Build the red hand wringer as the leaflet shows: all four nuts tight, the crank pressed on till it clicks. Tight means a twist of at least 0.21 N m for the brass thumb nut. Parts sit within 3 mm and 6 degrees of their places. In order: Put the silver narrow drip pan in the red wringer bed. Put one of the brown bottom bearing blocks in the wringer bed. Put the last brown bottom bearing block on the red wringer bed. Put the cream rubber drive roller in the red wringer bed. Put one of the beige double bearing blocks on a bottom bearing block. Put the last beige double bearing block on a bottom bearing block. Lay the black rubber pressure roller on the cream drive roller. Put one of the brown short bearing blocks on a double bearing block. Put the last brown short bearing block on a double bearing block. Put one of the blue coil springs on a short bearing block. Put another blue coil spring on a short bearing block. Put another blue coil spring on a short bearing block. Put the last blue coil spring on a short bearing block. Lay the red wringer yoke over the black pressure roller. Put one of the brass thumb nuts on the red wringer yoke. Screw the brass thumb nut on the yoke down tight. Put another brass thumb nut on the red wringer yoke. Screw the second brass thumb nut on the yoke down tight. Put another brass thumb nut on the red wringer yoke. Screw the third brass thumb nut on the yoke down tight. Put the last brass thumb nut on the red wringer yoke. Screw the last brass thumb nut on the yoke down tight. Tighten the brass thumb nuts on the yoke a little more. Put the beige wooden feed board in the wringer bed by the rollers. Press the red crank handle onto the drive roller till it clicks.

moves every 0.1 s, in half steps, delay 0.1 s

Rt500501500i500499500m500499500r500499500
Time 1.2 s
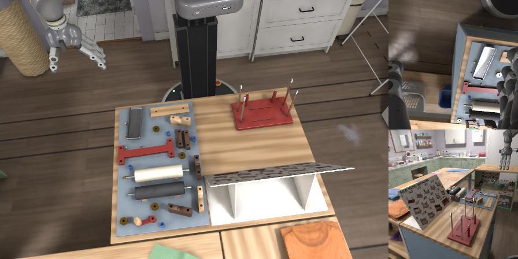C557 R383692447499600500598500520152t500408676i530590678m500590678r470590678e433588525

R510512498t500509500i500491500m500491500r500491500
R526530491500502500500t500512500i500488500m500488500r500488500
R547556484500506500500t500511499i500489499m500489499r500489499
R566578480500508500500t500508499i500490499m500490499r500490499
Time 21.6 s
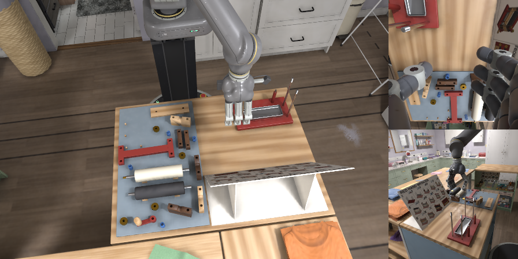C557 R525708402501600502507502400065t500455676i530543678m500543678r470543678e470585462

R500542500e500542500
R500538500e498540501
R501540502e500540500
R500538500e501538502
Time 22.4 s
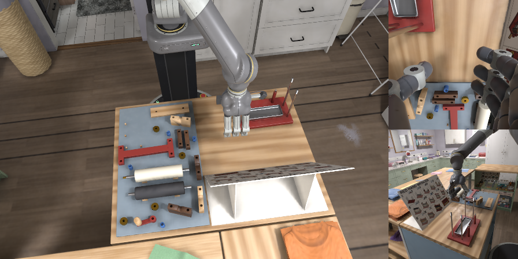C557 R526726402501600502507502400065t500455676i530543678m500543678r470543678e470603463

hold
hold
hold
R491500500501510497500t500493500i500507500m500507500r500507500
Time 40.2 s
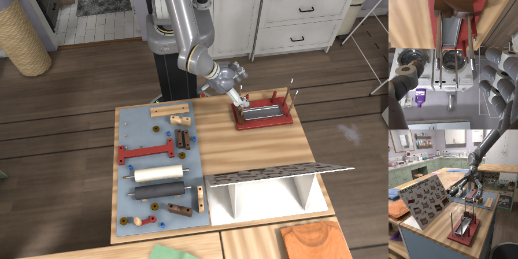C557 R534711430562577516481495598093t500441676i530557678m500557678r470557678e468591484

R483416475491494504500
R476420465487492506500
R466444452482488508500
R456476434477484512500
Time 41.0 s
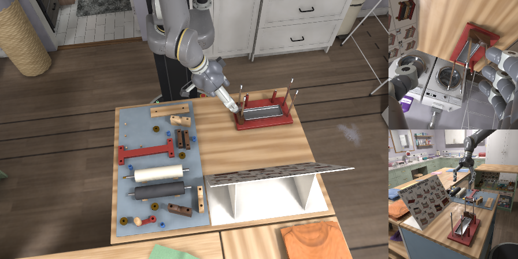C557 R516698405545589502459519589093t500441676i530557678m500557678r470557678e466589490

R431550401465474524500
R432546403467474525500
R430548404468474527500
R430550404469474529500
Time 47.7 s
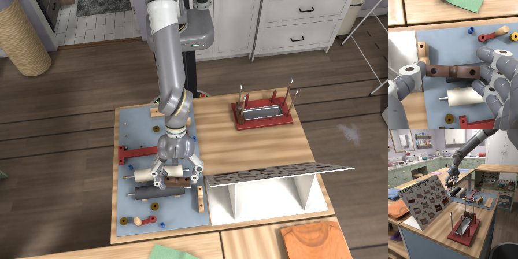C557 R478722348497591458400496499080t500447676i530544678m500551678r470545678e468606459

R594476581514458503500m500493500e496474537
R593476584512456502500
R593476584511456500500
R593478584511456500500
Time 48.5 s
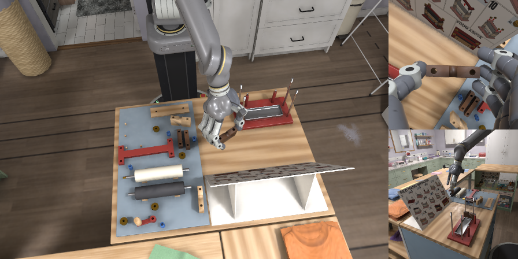C557 R520711383517595476422498438080t500447676i530544678m500550678r470545678e468595475

R591474580504456494500
R592476582503456492500
R596478581502456490500e498498505
R595476579502456490500t500503500
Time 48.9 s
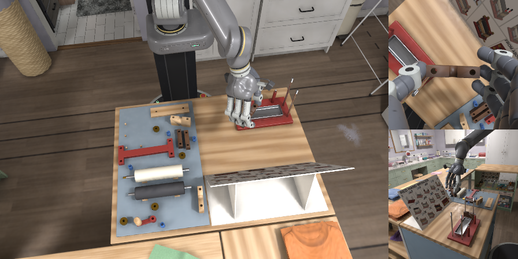C557 R541705401528595485447502415080t500447676i530544678m500550678r470544678e469593480

R594476581500458489500r500501500
R595476583497458488500
R596478585497458488500
R594480581498458486500
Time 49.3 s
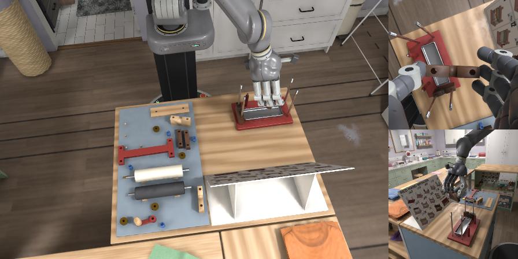C557 R563700419538593495477504403080t500447676i530544678m500550679r470545678e471592482

R584486573496462486500e504510479
R568494562496468486500
R550506546497478488500
R531520526499486492500m500494499
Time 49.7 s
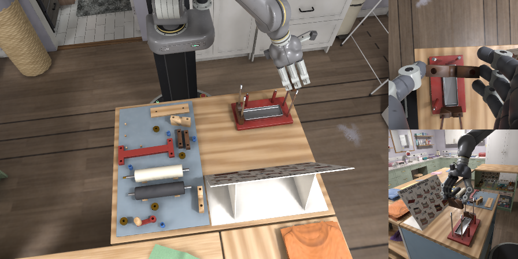C557 R583697436547588504508501400080t500447676i530544678m500550679r470545678e473595477

R514522512i500501500
hold
R500500500500500500500
hold
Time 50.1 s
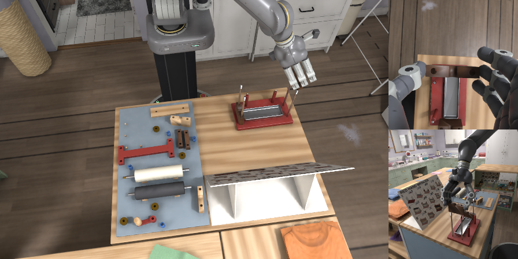C557 R586701438549587506513500401080t500447676i530545678m500550678r470545678e474596475

R500500500
Rm500494500
R498500501
R498500501
R497500499
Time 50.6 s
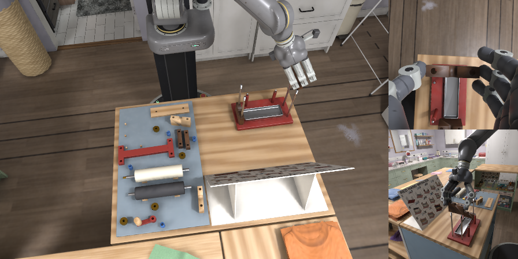C557 R586700439548587506513500401080t500447676i530545678m500550678r470545678e474596475

hold
hold
hold
R498506494501500497500
R498512490
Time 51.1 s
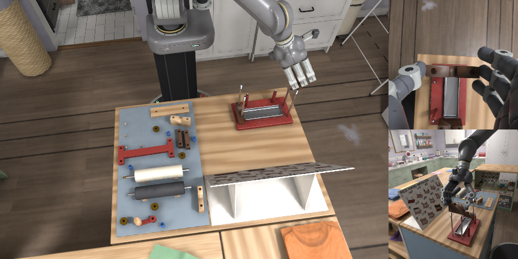C557 R586701438548587506513500401080t500447676i530545678m500550678r470545678e474596475

R499512492
R499508498
R498506501
R499504498
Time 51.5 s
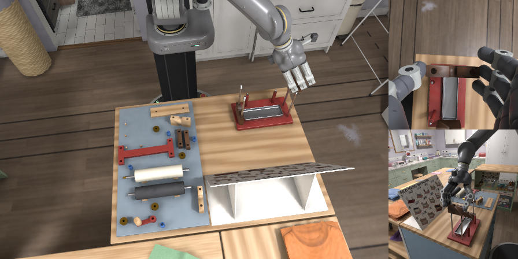C557 R586703437549587507513500401080t500447676i530545678m500550678r470545678e473597472

R499506498
R500506500
R497504499t500504500
hold
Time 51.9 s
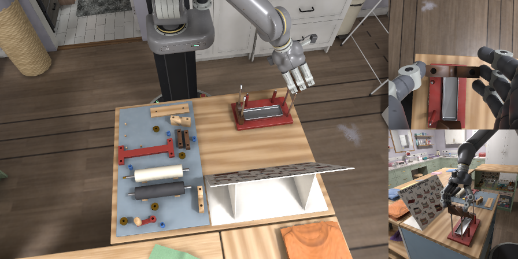C557 R586704437549587507513500401080t500447676i530545678m500550678r470545678e473598472

hold
hold
Ri500499500
hold
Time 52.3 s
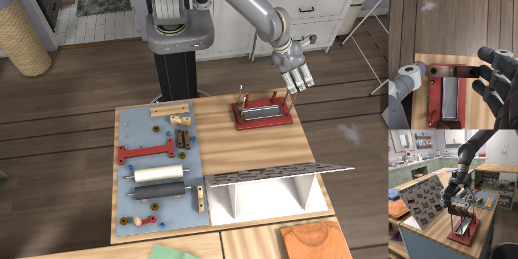C557 R585704437549587507513500401080t500447676i530545678m500550678r470545678e473598472

R502498499
hold
hold
R500500500
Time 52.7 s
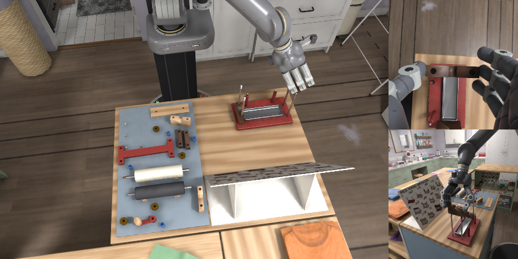C557 R586704437549587507513500401080t500446676i530544678m500550678r470545678e473598472

hold
R500502500
R500510500
R500518500
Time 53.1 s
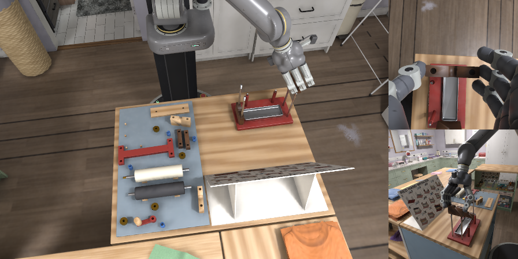C557 R586705437549587506513500401080t500446676i530544678m500550678r470545678e474598472

R501516502499500498500
R501512502
R500510500
R500508500
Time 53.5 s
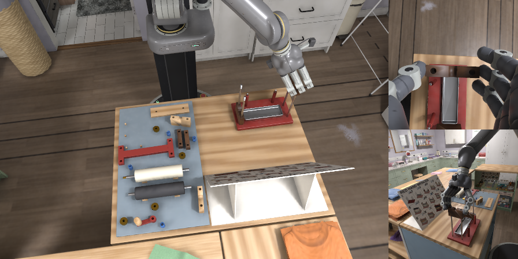C557 R586708437550586506513500401080t500446676i530544678m500550678r470545678e474599470

R500514500
R500522500
R497530499
R497538499
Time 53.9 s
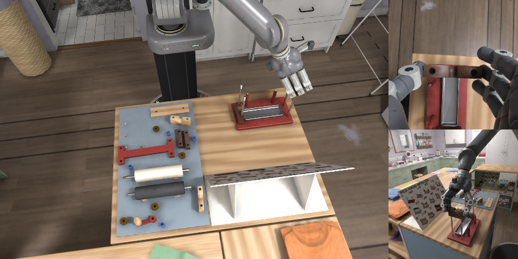C557 R586712437550586506513500401080t500446676i530544678m500550678r470545678e475600469

R500542500
R500542500
R500540500
R499540498
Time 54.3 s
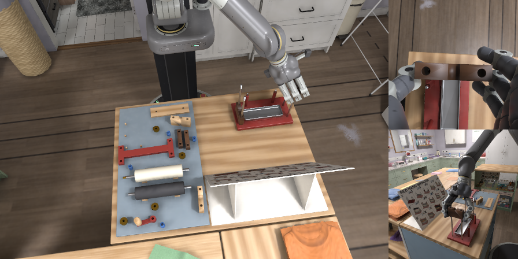C557 R586721437550586507513500401078t500447676i530544678m500548678r470545678e477603464

R499538498
R499540498t500501500i500505500m500504500r500504500
R500538500t500499500m500504500
R500538500t500499500i500504500r500503500
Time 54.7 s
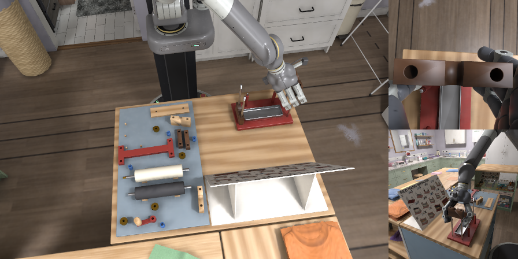C557 R586730437550586506513500401073t500450676i530546678m500546678r470547678e479607460

R501538502
R500538500
R499538498
R500538500
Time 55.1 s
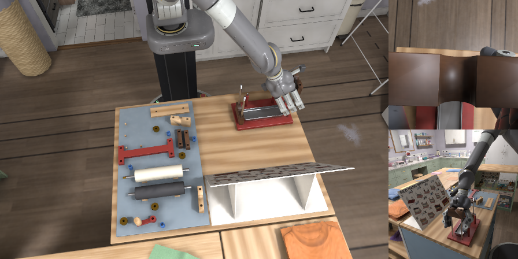C557 R586738437550586506513500401076t500449676i530548678m500548678r470548678e482611456

R498534501
R498530501
R498520501
R499512503
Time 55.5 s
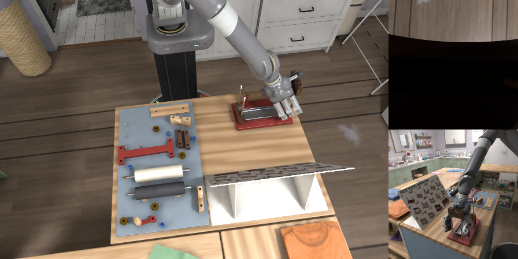C557 R586746437550586506513500401076t500449676i530548678m500548678r470548678e485615452

R499508503
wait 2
Rt500492500i500508500m500509500r500509500
Rt500491500i500509500
hold
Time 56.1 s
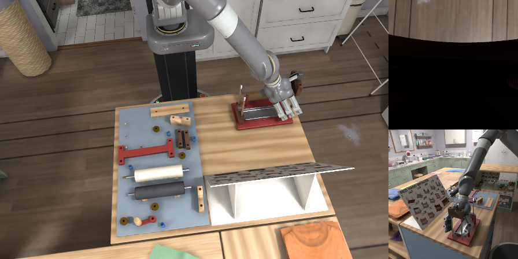C557 R586746437550586507513500401079t500448676i530550678m500550678r470550678e485615452

hold
hold
Rm500501500
R498500501
R498486501
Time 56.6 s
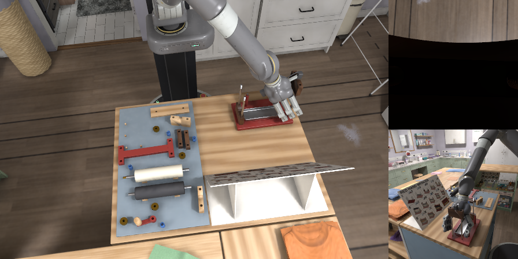C557 R586746437550586507513500401093t500441676i530557678m500557678r470557678e485615452

R501462502
R499436503
R498418501
R501410497e468462536
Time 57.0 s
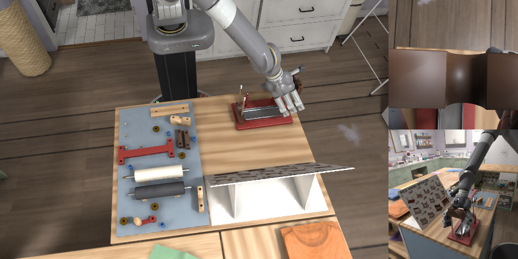C557 R586736437550586506513500401093t500441676i530557678m500557678r470557678e482611456

R501406497
R499408498
R500420500
R503440501
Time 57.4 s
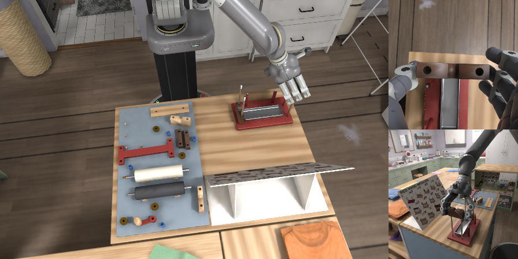C557 R585715437550586506512499401093t500441676i530557678m500557678r470557678e476602466

R503466501
R502486499
hold
R499500498
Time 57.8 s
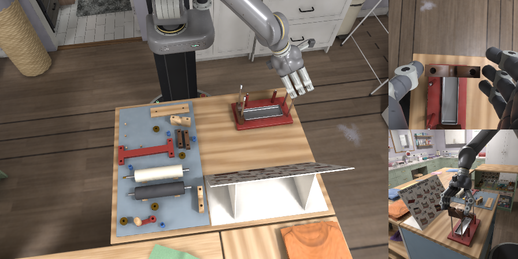C557 R586709437550586506513500401093t500441676i530557678m500557678r470557678e474599470

hold
R498500501501500502500t500505500i500494500m500495500r500495500
R500502504502498504500
Rm500495500r500495500
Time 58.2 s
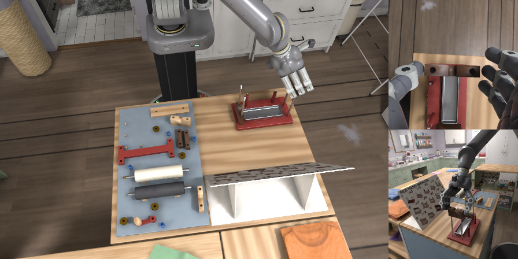C557 R586709437549587507513500401090t500442676i530554678m500555678r470555678e474599470

Rt500505500i500495500m500495500r500495500
Rt500505500m500495500r500496500
Rt500503500i500498500m500498500r500498500
Rt500513499i500493500m500494500r500493500
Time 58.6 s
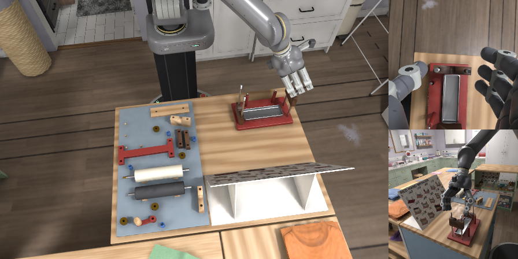C557 R586709437549587507514501401079t500448676i530549678m500550678r470550678e475599469

Rt500521497i500488499m500489499r500488499
Rt500499500i500501500m500499500r500500501
Rm500504500r500504500
hold
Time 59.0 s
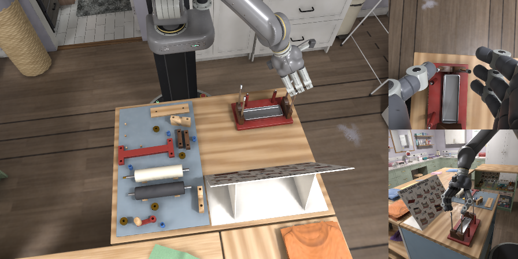C557 R586709437549587507514501401063t500458675i530544678m500544678r470544678e475599469

Rm500503500r500503500
R497496499t500505500i500495500m500495500r500495500
R490482491499500503500t500512500i500488500m500488500r500488500
R475468478497500503500t500507500i500493500m500494500r500494500
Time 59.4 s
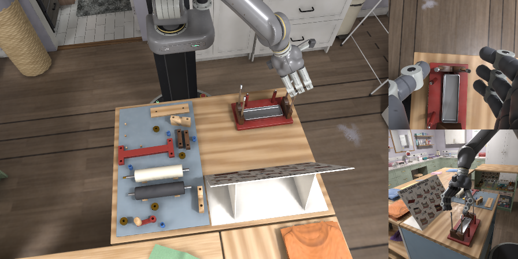C557 R585708437548587507514501401070t500452676i530546678m500546678r470545678e475599470

R457468460496500506500t500507500m500497500r500497500
R439476444494500507500t500503500i500497500m500497500r500497500
R424486426495502509500t500506499
R413492416494502511500t500515497i500491499m500491499r500491499
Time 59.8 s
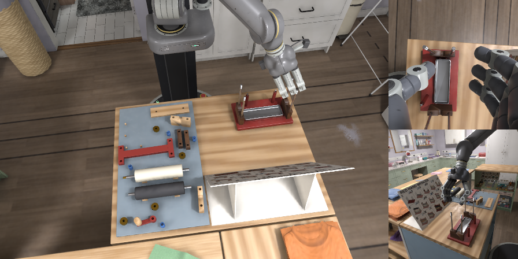C557 R574702427544590503513497401056t500460676i530539678m500539678r470539678e470596474

R408498413492502512500t500503500i500499500m500498500r500498500e471502493
R407502416492502512500t500497501i500499500
R404508419492502512500
R402514425492502512500t500496501m500501500
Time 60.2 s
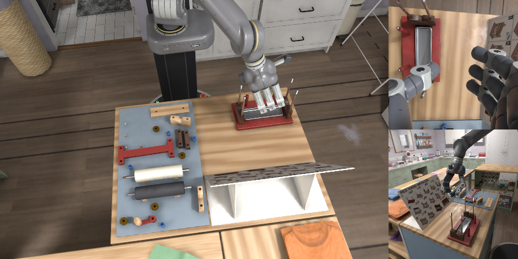C557 R552702408537593498512493401048t500465675i530535678m500536678r470535678e464596473

R397520429492502512500
R395524430492502512500
R398528435492502512500
R398532442492502512500
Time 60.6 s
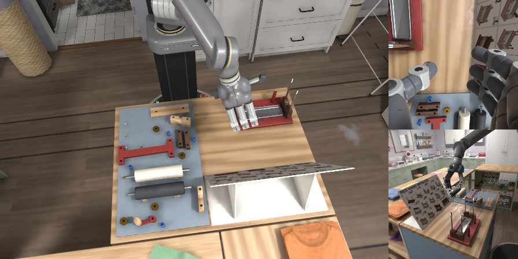C557 R529707393528596492511489401051t500462676i530535678m500536678r470536678e459597471

R396536445492502512500
R396540447491502510500e473512483
R397544449491502510500e471514482
R398548455492502512500e475516483
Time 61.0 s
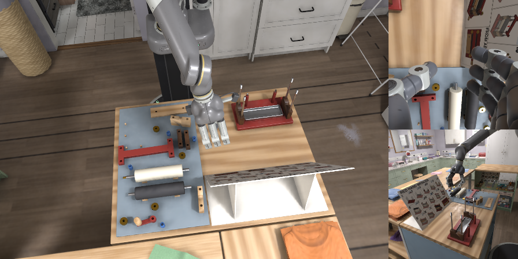C557 R505715381520597487511484402051t500462676i530535678m500536678r470536678e453600468

R398552461492502512500e475518483
R395556463491502510500
R394560465491502510500
R397558468491502510500
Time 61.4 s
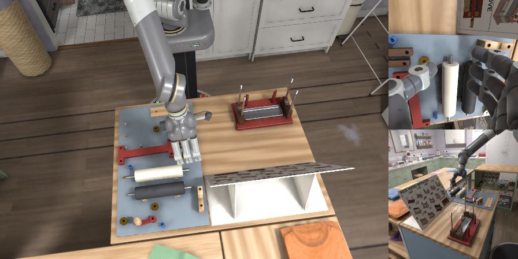C557 R481727372512597481512480403051t500462676i530535678m500536678r470536678e446604464

R403554472491502510500
R408548474491502510500
R430534478494502507500
R454522485495502504500
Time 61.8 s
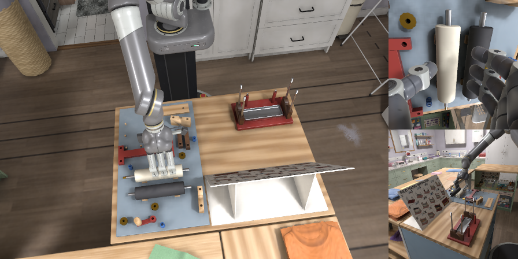C557 R460739366505597476512476404051t500462676i530535678m500536678r470536678e441610459

R477510492
hold
hold
R500498500
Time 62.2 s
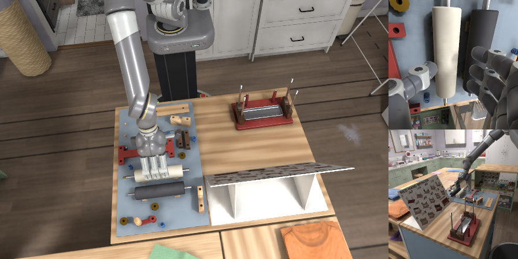C557 R455741365504597475512474404051t500462676i530535678m500536678r470536678e439611458

R500502500
R499516503501500502500
R500532504
R500540504
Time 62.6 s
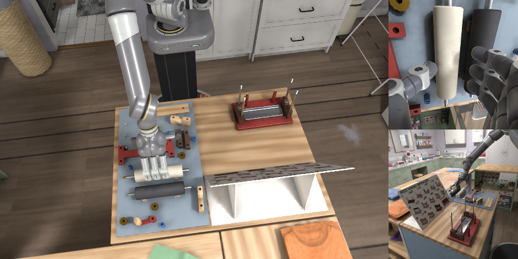C557 R455743365503597475512475404051t500462676i530535678m500536678r470536678e439612457

R501538502
R501528502
R499516503
R499508503
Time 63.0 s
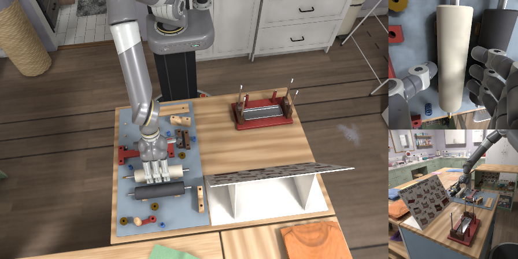C557 R455751366503597475512475404051t500462676i530535678m500536678r470536678e440615454

R498506501
R500504500
hold
hold
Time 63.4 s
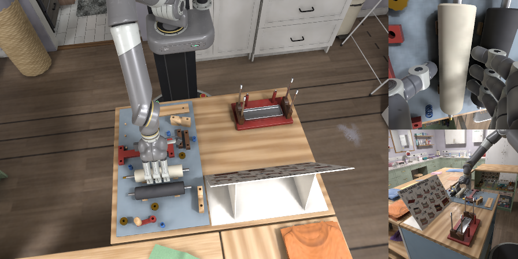C557 R455752366503597475512475404051t500462676i530535678m500536678r470536678e440616453

hold
Rt500505500i500496500m500495500r500495500
hold
Rt500505500i500496500m500495500r500495500
Rt500502500i500500501m500499500r500501500
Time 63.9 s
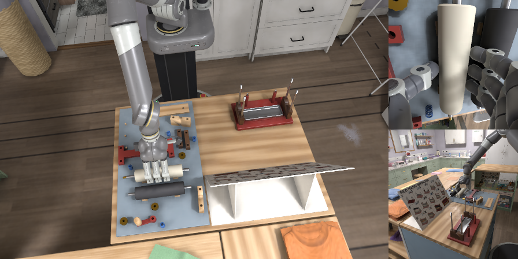C557 R455752366503597475512475404044t500465676i530533678m500533678r470532678e440616453

Rt500509497i500496499m500496499r500496499
Rt500518494i500491498m500491498r500490498
Rt500525491i500487496m500487496r500486496
Rm500486496r500486496
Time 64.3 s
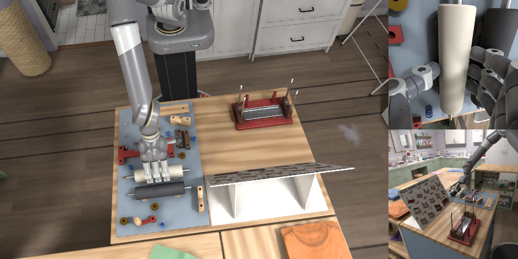C557 R455752366503597475512475404041t500468675i530532678m500532678r470532678e440616453

Ri500486496r500485496
hold
Ri500487497
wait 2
R501478502
R507458506
R526442519e507466532
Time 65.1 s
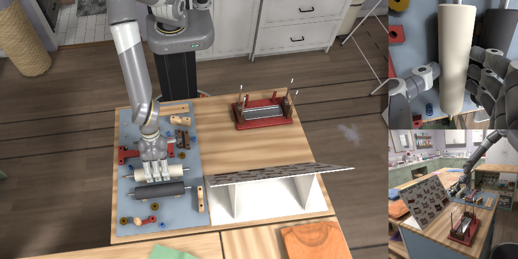C557 R455749366503597475512475404040t500468675i530531678m500531678r470531678e440615454

R550438535
R573436549500498500500
R589436560
R595438568
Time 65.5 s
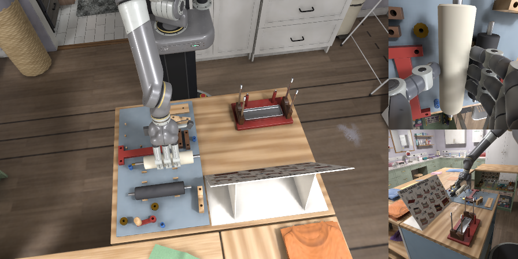C557 R468736374503597475513474404040t500468675i530531678m500531678r470531678e445605463

R595442572
R595442572
R598438571
R598438571
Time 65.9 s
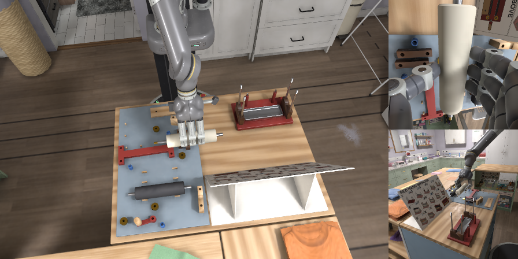C557 R490723390503597474513474404040t500468675i530531678m500531678r470531678e457595477

R598440571
R597442569
R599442568
R599444568
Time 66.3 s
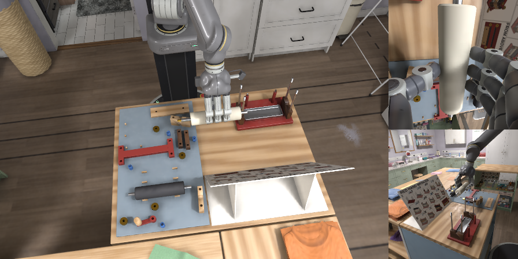C557 R512710405503597474513474404040t500468675i530531678m500531678r470531678e466589491

R603446567
R605446566
R605448566
R600454566
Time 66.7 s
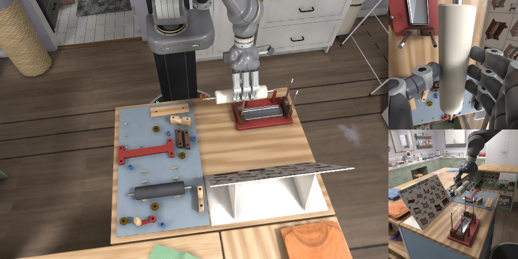C557 R535699419503597475512474404040t500468675i530531678m500531678r470531678e471586500

R592468561
R578504549500498500500e520510465
R562542538e523516448
R543568525e528520449
